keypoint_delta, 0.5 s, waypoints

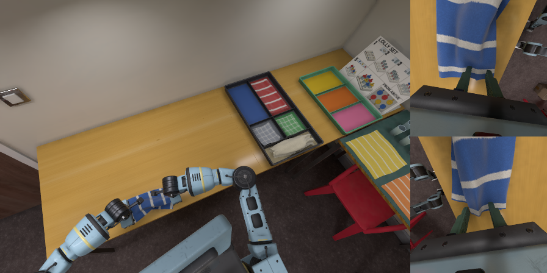R -109 1105 230, 0 100 0, -41 0 91, 43. L -316 1107 132, 0 100 1, 41 1 -91, 32. Base. Camera 1943, 4 89 46, 100 -4 0

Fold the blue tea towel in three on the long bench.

R499504500 L500503500503500493499500503
